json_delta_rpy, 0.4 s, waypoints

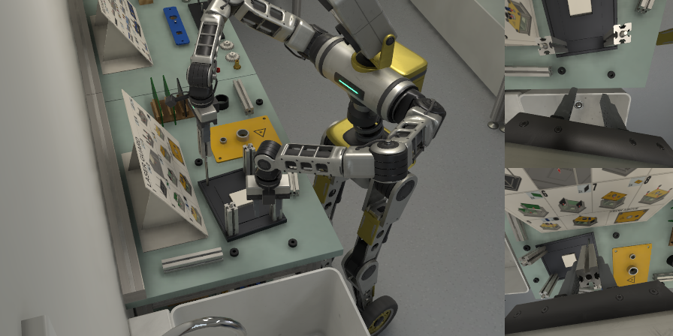R 474 -201 232, 1 0 -100, -24 -97 0, 30. L 480 99 172, 0 0 -100, -82 57 0, 44. Base. Camera 1186 955 1475, -42 -55 -72, -79 61 0

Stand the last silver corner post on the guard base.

{"right": {"position": {"x": 0.0, "y": 0.6, "z": -76.3}, "rotation": {"roll": 0.4, "pitch": 0.3, "yaw": 0.0}, "grip": 0.18}, "left": {"position": {"x": 0.0, "y": 0.1, "z": 0.1}}}
